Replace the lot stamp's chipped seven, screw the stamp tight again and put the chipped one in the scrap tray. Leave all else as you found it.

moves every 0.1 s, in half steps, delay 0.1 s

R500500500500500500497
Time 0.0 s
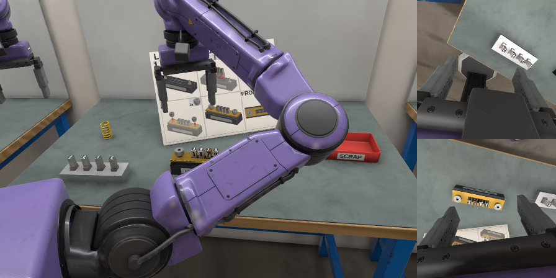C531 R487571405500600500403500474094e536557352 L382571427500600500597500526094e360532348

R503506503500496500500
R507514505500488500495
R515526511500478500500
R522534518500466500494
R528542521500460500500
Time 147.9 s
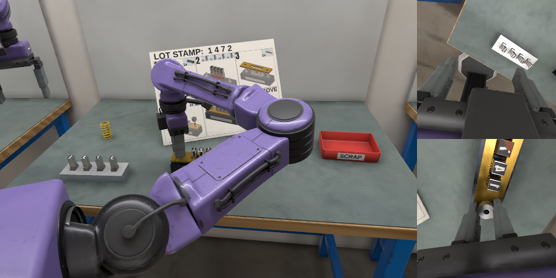C531 R475616428500600500531500405024e531565365 L382571427500600500597500526094e360533348

R500500500500460500500
R500500500500458500500
R500500500500458500500
R500500500500458500500
R500500500500458500500
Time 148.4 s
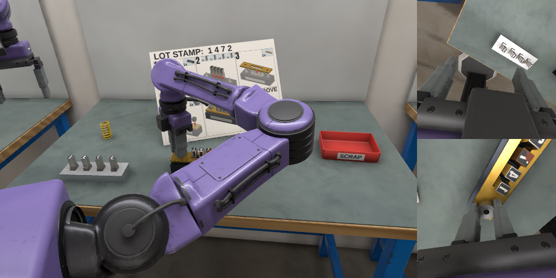C531 R475616427500600500557500418024e531566365 L383571427500600500597500526094e360533348

R500500500500460500500
R500500500500460500500
R500500500500466500500
hold
hold
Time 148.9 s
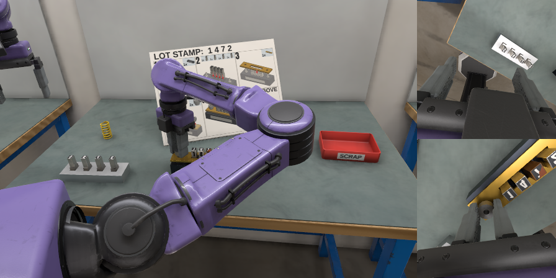C531 R475616427500600500577500436024e531566365 L383571427500600500597500526094e360533348

hold
hold
R498500501500494500500
R500500500500466500500
R500500500502436499500
R500500500503412500500
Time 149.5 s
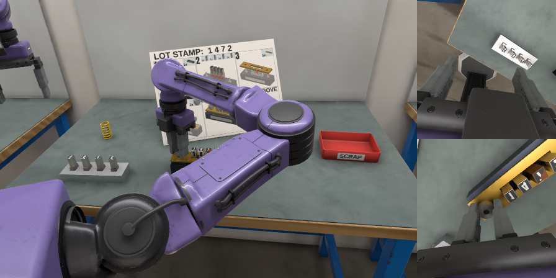C531 R475616427500600500581500442024e531566365 L383570427500600500597500526094e360533348

R500500500501402502500
R500500500500398500500
R500500500500396500500
R500500500500396500500
R500500500500396500500
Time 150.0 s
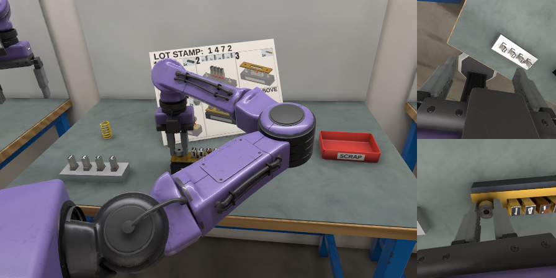C531 R475616427500600500600500504024e531568365 L383571427500600500597500526094e360533348

R501500502500396500500
R501500502500396500500
R501500502501396502500
R500500500501402502500
R498500501500430500500
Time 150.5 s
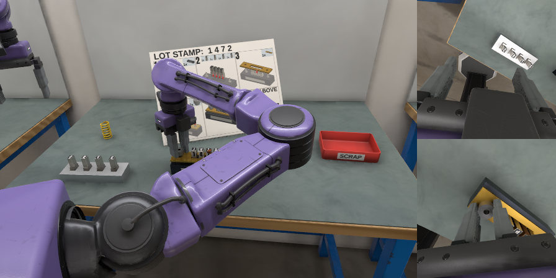C531 R475616427500600500572500570024e531569366 L382571427500600500597500526094e360533348

R500500500500460500500
hold
hold
hold
hold
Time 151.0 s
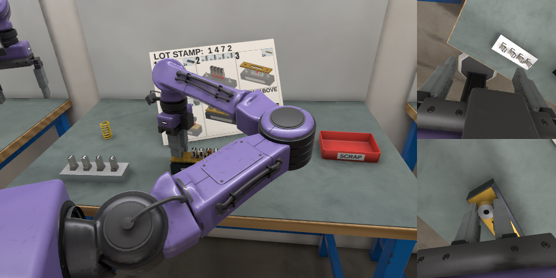C531 R475616427499600500547500588024e531569366 L382571427500600500597500526094e360533348

hold
R500498500
hold
hold
R500496500
hold
R500500500
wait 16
R500500500500500500514
hold
hold
hold
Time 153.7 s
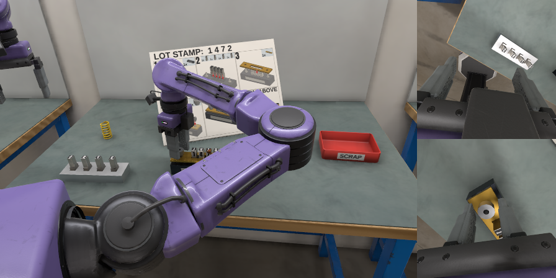C531 R475616427499600500547501588038e531569366 L383571427500600500597500526094e360533348

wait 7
R500500500500514500500
R500500500500538500500
R499500498500562500500
R497498500500576500500
R497498500500582500500
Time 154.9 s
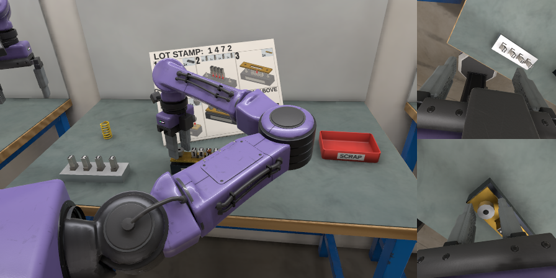C531 R475616427499600500565501576038e531569365 L383571427500600500597500526094e360533348

R498498501500582500500
R500500500500582500500
R500500500500582500500
R500500500500582500500
R498500501500582500500
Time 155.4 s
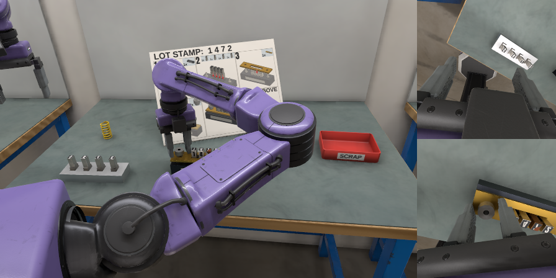C531 R475616428499600500596501528038e531567365 L383571427500600500597500526094e360533348

R498500501500582500500
R500500500500582500500
R499498498498584501500
R499500498498584501500
R499500498500582500500
